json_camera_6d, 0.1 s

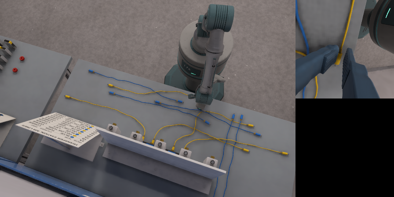R 327 7 1502, 20 7 98, 42 -91 -3, 14. Base. Camera 1437, -5 -37 -93
{"arm": {"position": [0.327, 0.007, 1.502], "rotation": [-0.883, -0.418, 0.213, 0.423, -0.906, -0.028], "gripper": 0.014}, "base": [0.000, 0.000, 0.000]}

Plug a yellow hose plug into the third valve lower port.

{"arm": {"position": [0.327, 0.013, 1.516], "rotation": [-0.883, -0.418, 0.214, 0.423, -0.906, -0.026], "gripper": 0.014}, "base": [0.000, 0.000, 0.000]}
